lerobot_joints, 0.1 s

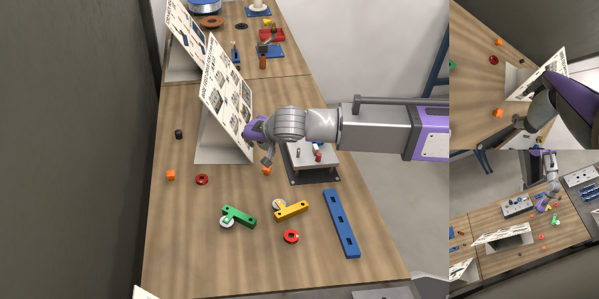R joints 22 88 111 -41 -65 31, 620 -360 152, -29 -29 -91, 63 -78 5, 25, tips 15 17 122, 15 78 123, 6 36 87, -9 32 78, -18 32 70. Torso joints 708. Base. Camera 843 373 834, -12 -74 -67, -98 21 -5
{"j1.pos": 22.3, "j2.pos": 87.9, "j3.pos": 110.6, "j4.pos": -40.9, "j5.pos": -64.6, "j6.pos": 31.3, "grip.pos": 27, "thumb_x.pos": 15.1, "thumb_y.pos": 17.1, "thumb_z.pos": 121.8, "index_x.pos": 15.3, "index_y.pos": 77.7, "index_z.pos": 123.1, "middle_x.pos": 6.2, "middle_y.pos": 36.0, "middle_z.pos": 86.8, "ring_x.pos": -9.1, "ring_y.pos": 31.5, "ring_z.pos": 78.3, "little_x.pos": -18.3, "little_y.pos": 31.9, "little_z.pos": 70.1, "t1.pos": 707.8, "forward.pos": 0.0, "left.pos": 0.0, "turn_left.pos": 0.0}

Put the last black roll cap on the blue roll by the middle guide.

{"j1.pos": 17.7, "j2.pos": 86.1, "j3.pos": 136.2, "j4.pos": -47.4, "j5.pos": -65.4, "j6.pos": 30.4, "grip.pos": 26, "thumb_x.pos": 14.4, "thumb_y.pos": 16.6, "thumb_z.pos": 122.3, "index_x.pos": 14.8, "index_y.pos": 78.5, "index_z.pos": 123.1, "middle_x.pos": 6.6, "middle_y.pos": 35.8, "middle_z.pos": 86.9, "ring_x.pos": -9.2, "ring_y.pos": 31.3, "ring_z.pos": 77.5, "little_x.pos": -17.9, "little_y.pos": 32.3, "little_z.pos": 70.9, "t1.pos": 707.8, "forward.pos": 0.0, "left.pos": 0.0, "turn_left.pos": 0.0}
